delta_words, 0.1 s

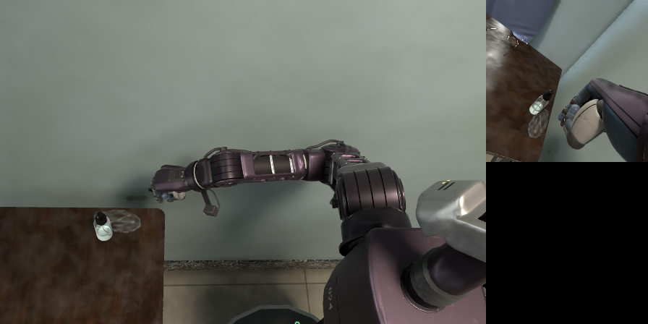R -32 1038 487, -19 98 -2, -98 -18 12, 0, tips 18 37 68, 15 39 104, 5 37 63, -8 34 55, -19 32 51. Camera 1259, 13 86 50, 99 -15 0

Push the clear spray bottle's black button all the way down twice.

R left 53 down 16 near 2 tipnear 1 cw 2 tipleft 2t500500501i500500500m500500500r500500500l500500500
